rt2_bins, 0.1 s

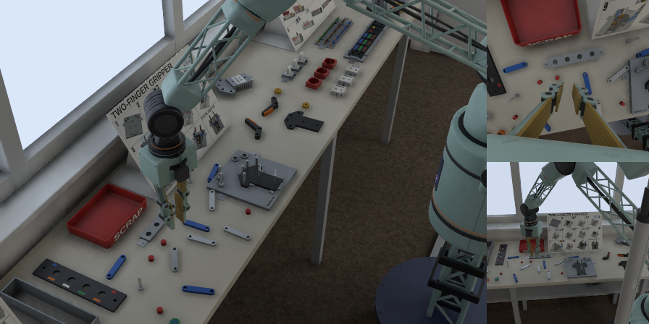R 709 560 890, -1 -2 -100, -35 -94 2, 26. Base. Camera -1 1554 2105, 35 -68 -65, -89 -46 0

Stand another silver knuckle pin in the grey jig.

0 127 151 127 128 128 128 217 128 128 128
